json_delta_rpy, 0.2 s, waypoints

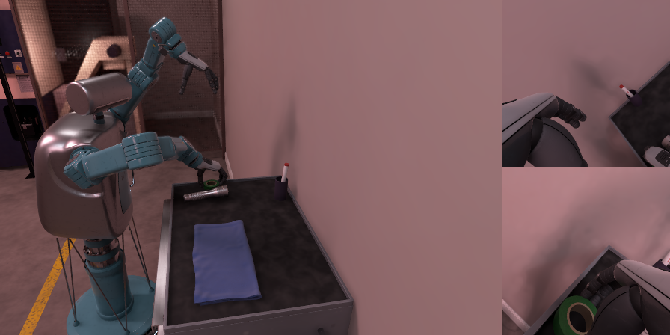R 495 -100 22, 2 20 -98, 99 13 5, 57, tips 15 10 125, 21 82 126, 4 82 125. L 467 -76 385, 0 0 -100, -100 0 0, 96, tips 15 12 123, 21 -106 124, 4 -106 125. Camera 434 -1268 662, 17 88 -44, 98 -18 1

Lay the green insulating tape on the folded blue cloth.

{"right": {"position": {"x": -0.8, "y": 0.6, "z": -4.0}, "grip": 0.49, "thumb": {"thumb_x": 1.0, "thumb_y": 11.0, "thumb_z": -1.0}, "index": {"index_x": 0.0, "index_y": -5.0, "index_z": -1.0}, "middle": {"middle_x": 0.0, "middle_y": -1.0, "middle_z": -1.0}}, "left": {"position": {"x": 0.1, "y": -0.1, "z": -0.1}}}
